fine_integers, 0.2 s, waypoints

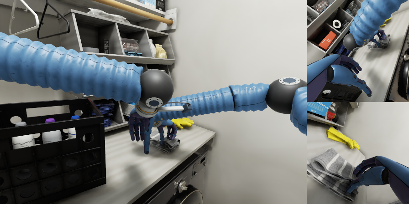R 756 109 49, 18 -18 -97, 68 -69 26, 42, tips 15 13 144, 23 70 142, 6 70 142, -10 70 138. L 489 205 173, 8 3 -100, -93 -37 -9, 58, tips 15 -5 144, 23 -77 142, 6 -78 142, -11 -78 137. Camera 26 175 432, 97 1 -24, 2 -100 5
75637,10942,4928,26782,11048,1440,4222,1502,1267,14420,2293,7008,14217,611,6971,14205,-1046,7017,13756,48944,20510,17329,-25405,17245,-767,5783,1504,-471,14363,2259,-7742,14208,626,-7765,14170,-1075,-7848,13733

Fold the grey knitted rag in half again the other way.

75215,10905,5896,27689,11426,845,4209,1477,1251,14416,2306,7053,14228,611,7011,14206,-1054,7004,13741,48953,20474,17332,-25405,17243,-770,5770,1509,-503,14307,2255,-7715,14204,623,-7769,14166,-1072,-7862,13736
